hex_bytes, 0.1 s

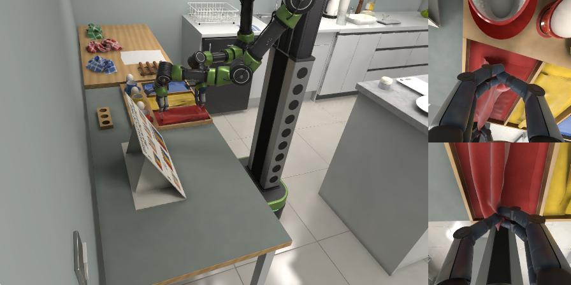R -8 814 1422, 3 100 -6, -37 7 92, 0, tips 0 -5 141, 12 6 144, -12 6 144. L -204 815 1350, 4 100 -6, -52 7 85, 0, tips 0 3 141, 12 -1 143, -12 -3 144. Base. Camera 1685, 5 60 80, 100 -8 0

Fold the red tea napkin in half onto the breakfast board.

7FA83A8367D97FF800FFF8008008008008008008008008007FF84B838800800800FFF800800800800800800800800800800800800
